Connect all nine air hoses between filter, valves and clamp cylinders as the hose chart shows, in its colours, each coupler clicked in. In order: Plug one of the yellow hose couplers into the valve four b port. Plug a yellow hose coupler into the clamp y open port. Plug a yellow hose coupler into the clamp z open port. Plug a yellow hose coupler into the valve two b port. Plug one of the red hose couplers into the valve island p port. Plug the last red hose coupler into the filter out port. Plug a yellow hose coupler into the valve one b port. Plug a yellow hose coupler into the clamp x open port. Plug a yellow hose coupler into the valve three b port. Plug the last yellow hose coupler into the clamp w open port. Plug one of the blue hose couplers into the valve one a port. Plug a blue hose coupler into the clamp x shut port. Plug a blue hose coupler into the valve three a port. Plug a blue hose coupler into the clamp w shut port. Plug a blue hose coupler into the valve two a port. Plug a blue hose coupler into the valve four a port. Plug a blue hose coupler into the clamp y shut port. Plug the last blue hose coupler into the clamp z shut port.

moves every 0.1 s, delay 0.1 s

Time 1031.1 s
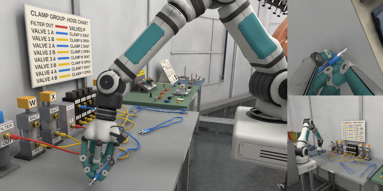C512 R464582388484594471405493530009t500483651i480506593m507508647r494509647l512504624e552457417

R494480507498506500500
R493481508498507499500
R493481509499507499500
R493481509500508499500
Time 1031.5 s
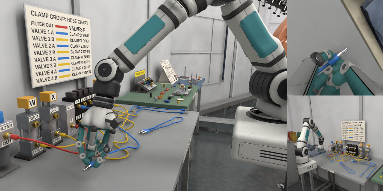C512 R461575391481594470408494538009t500483651i480506593m507508647r494509647l512504624e554455418

R492481508500508499500
R492481508499508499500
R493484508499508499500
R493487508499509499500
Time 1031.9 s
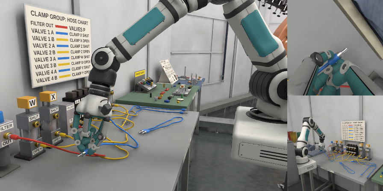C512 R457567395479594472414496550009t500483651i480506593m507508647r494509647l512504624e556453420

R493491508499509499500
R493492509499509499500
R493493509499509499500
R495494508500508499500
